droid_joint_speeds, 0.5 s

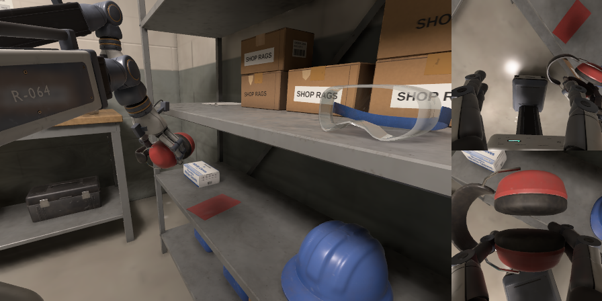R joints -9 98 13 -12 -71 115, 592 -130 843, 48 -12 -87, -25 -97 0, 81, tips 0 -52 146, 12 42 146, -12 52 146. L joints -9 111 244 0 -111 99, 661 68 990, 0 0 -100, 0 -100 0, 126, tips 0 75 145, 12 -74 147, -12 -74 147. Torso joints 483. Camera 40 -444 1018, 94 24 -26, 24 -97 -1

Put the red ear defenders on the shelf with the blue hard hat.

[0.00, 0.02, 0.001, 0.00, -0.02, 0.00, 0.48, 0.000, 0.000, 0.000, 0.000, 0.000, 0.000, 0.000, 0.000, 0.000, 0.00, 0.01, 0.002, 0.00, -0.01, 0.00, 0.00, 0.000, 0.000, 0.000, 0.000, 0.000, 0.000, 0.000, 0.000, 0.000, -0.079]
